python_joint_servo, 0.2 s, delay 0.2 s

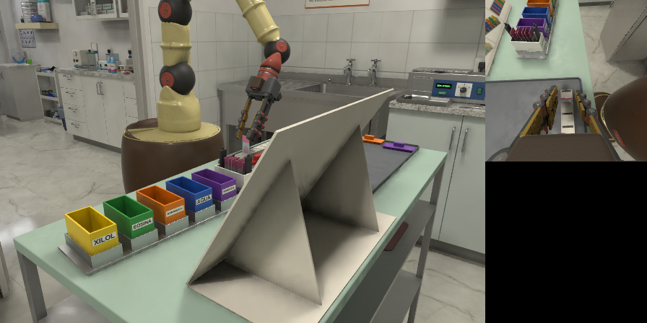R joints 8 1 17 128 -45 51 137, 353 -198 959, -19 -54 -82, -94 34 0, 38. Torso joints 157. Base. Camera 654 -1190 1226, -28 90 -32, 95 30 0
arm.servo_j([0.134, 0.022, 0.298, 2.241, -0.793, 0.896, 2.392])
arm.gripper.move(0.038)
torso.move(0.157)
base.move(0.000, 0.000, 0.000)

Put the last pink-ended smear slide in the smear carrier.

arm.servo_j([0.135, 0.024, 0.298, 2.239, -0.793, 0.898, 2.391])
arm.gripper.move(0.018)
